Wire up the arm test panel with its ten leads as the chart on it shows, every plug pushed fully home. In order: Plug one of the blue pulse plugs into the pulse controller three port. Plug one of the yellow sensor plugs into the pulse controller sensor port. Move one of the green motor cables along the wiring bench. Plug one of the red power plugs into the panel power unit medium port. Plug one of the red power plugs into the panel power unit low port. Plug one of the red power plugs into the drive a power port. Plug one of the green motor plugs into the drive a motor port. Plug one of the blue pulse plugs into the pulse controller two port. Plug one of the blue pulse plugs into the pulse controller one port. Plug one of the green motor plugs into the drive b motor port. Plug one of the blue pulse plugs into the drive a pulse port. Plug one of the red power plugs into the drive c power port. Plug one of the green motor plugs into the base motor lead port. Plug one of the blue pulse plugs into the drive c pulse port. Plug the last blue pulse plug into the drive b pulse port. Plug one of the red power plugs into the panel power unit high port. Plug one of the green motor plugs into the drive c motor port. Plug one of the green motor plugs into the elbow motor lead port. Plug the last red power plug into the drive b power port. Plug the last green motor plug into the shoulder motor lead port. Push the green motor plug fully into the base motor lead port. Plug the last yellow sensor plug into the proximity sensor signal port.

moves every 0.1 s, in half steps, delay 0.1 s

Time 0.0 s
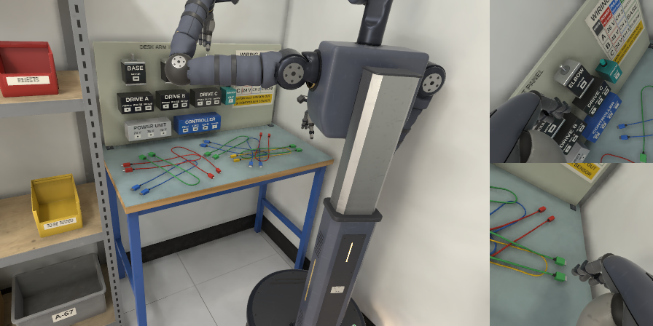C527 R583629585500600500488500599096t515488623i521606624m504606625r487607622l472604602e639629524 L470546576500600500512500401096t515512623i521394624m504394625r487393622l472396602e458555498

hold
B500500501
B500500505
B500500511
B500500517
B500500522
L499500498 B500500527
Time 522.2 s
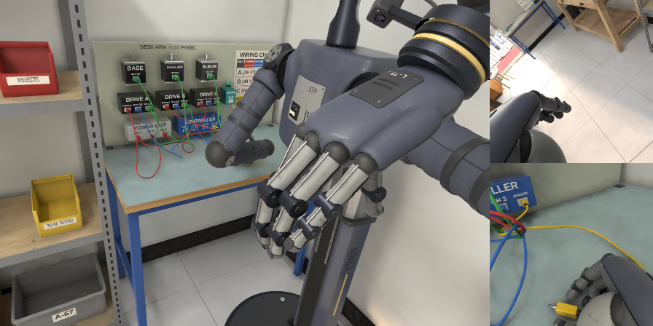C527 R507666574436574519528500596014t517526625i516566625m506544574r490540566l479539560e492612477 L523544311500600500593500536096t515512623i521394624m504394625r487393622l472396602e601553319

R498506499t498506499i500496500
Rt498506500i500494500
R496508499t498505500i500493500
Ri500493500
Rt499506499i501491499
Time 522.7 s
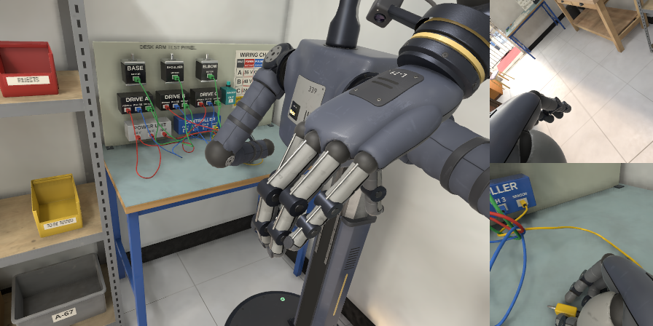C527 R507666575436574519528499596005t516532625i516562627m506543574r490540566l479539560e492612477 L523544311499600500593500536096t515512623i521394624m504394625r487393622l472396602e601553319

Rt499507499i501490499
Rt499504499
Rt499506498i501493497m500500499r500500499l500500499
R498508499t499510496i501489495m500500497r500500497l501500497
Rt500514495i502486494
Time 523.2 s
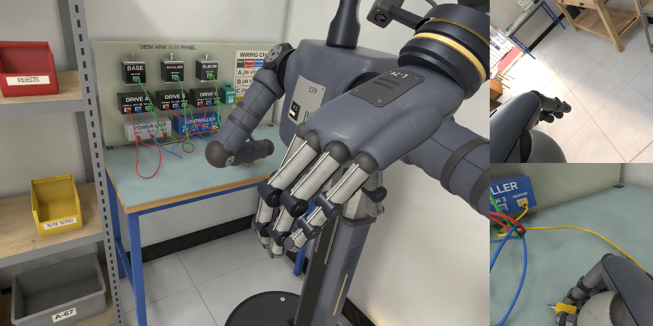C527 R507666574436574519528500596001t517534625i516557627m506544574r490540566l479539560e492612477 L523544311499600500593500536096t515512623i521394624m504394625r487393622l472396602e601553319

Rm500500497r500500497l501501497
R499504496t500513496m500500497r500500497l501500497
R499484496498504499500m500500497r500500497
R497456497498512499500m500500497r500500497l500500498
R499426502500518500500t500511497i502488496m500500497r500500497l500500498e447462501
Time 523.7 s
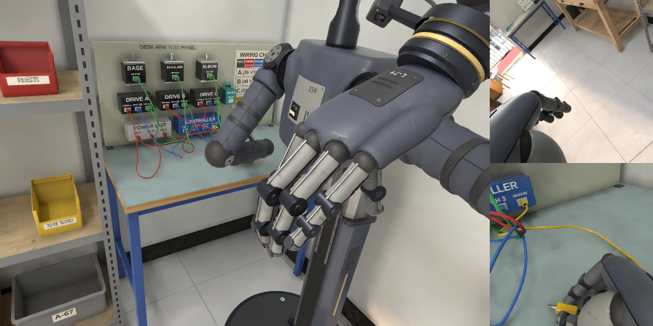C527 R507664574437575520530500595000t516535624i516557626m506544569r490540561l480539555e489609476 L523544311500600500593500536096t515512623i521394624m504394625r487393622l472396602e601553319

R501412510500520500500t500507498i501492497m500500497l500500498e431450520
R509408527499522498500i501493498m500500497r500501498l500501499e430450547
R520412546499522498500t500507498m500501498e440462565
R533422562498520499500t500508498i501492498r499502500e460480583
R539428572498518499500t500507499i501493498l500501500e475490595
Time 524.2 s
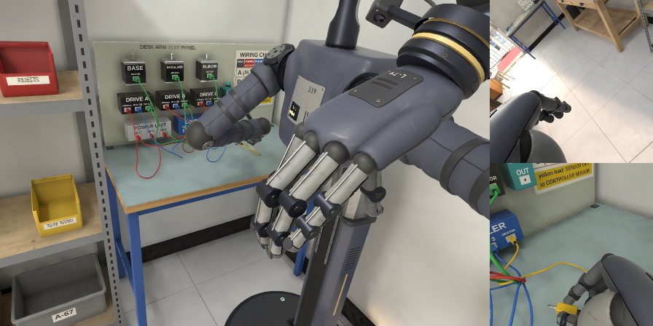C527 R510641582443576532548500587001t516535624i516557626m506544565r491541558l479540553e473599489 L523544311500600500593500536096t515512623i521394624m504394625r487393622l472396602e601553319

R539432577499520498500m500500501e478484599
R526436578499522498500t501507498
R506442579499524498500l500500501
R488448580497524497500
R476454583497526497500i501492497
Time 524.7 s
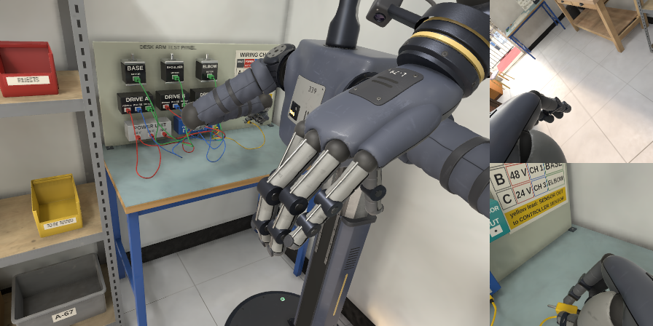C527 R516624603451577541565501576001t516535625i516557626m507545566r490542559l478541553e465589512 L523544311499600500593500536096t515512623i521394624m504394625r487393622l472396602e601553319

R468460585499526498500t501506498
R465470588499524498500t501507498
R462480591499524498500t501509497i501491497l501500499
R460492585499520498500t501508498i501493498
R459504575499516498500t501509498i502492498r500500499
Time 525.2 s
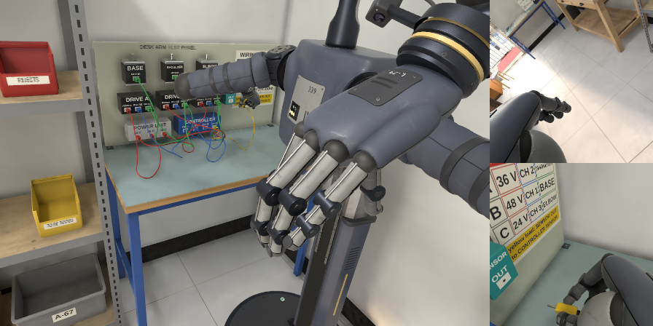C527 R508615627463579550580501559001t516534624i516557626m507545566r490542559l478541553e459568525 L523544311499600500593500536096t515512623i521394624m504394625r487393622l472396602e601553319

R466510559500510500500t501510497i502490497m500500499l500500499
R476512541502506499500t501511497i502488496m500500498r500501498
R486510524502504499500t501509497i501489496l500501499
R491508513500502500500t500506498i500493497
R494504508i501493498m500500501r500500501l501500500
